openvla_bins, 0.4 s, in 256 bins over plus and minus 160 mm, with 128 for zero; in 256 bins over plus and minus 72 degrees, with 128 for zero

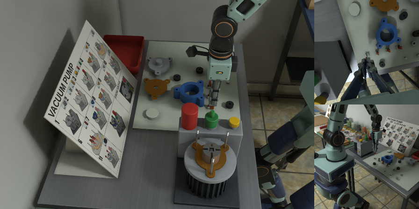R 176 -17 1066, 2 69 73, 10 -72 68, 3. Base. Camera 873, -2 -69 -73

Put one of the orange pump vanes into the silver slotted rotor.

127 90 79 128 128 128 1 128 128 128
